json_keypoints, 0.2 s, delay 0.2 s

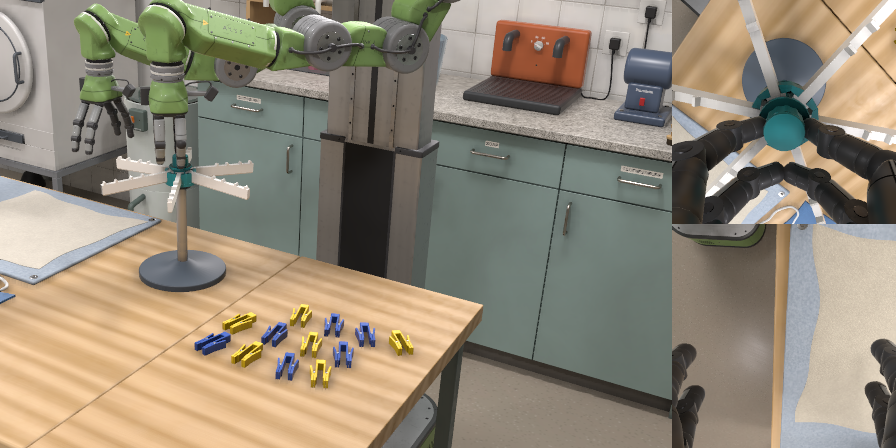R 346 -474 165, 0 0 -100, 100 7 0, 126, tips 18 -74 147, 18 74 147, -18 74 147, -18 -74 147. L 541 -131 238, 0 0 -100, 75 66 0, 23, tips 18 19 146, 18 -20 146, -18 -6 142, -18 7 142. Base. Camera 1740 828 741, -83 -42 -38, -47 88 5
{"right": {"points": [346.2, -474.1, 285.3, 273.2, -478.8, 165.4, 418.9, -468.4, 165.2], "thumb": [18.4, -73.8, 146.7], "index": [18.4, 73.7, 146.7], "middle": [-18.4, 73.7, 146.7], "ring": [-18.4, -73.7, 146.7]}, "left": {"points": [541.1, -131.5, 358.2, 556.9, -117.1, 238.2, 524.6, -145.3, 238.2], "thumb": [18.4, 19.2, 146.4], "index": [18.4, -19.6, 146.3], "middle": [-18.4, -6.0, 142.0], "ring": [-18.4, 6.7, 142.1]}, "base": [0.0, 0.0, 0.000]}

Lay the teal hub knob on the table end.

{"right": {"points": [345.7, -473.5, 285.3, 272.7, -478.2, 165.4, 418.4, -467.9, 165.3], "middle": [-18.4, 73.6, 146.7]}, "left": {"points": [546.0, -116.0, 358.8, 545.3, -102.3, 238.8, 547.4, -130.0, 238.8], "thumb": [18.3, 10.3, 143.4], "index": [18.4, -5.7, 142.6], "middle": [-18.4, -7.8, 142.7], "ring": [-18.4, 7.0, 143.2]}, "base": [-0.1, -0.2, 0.000]}
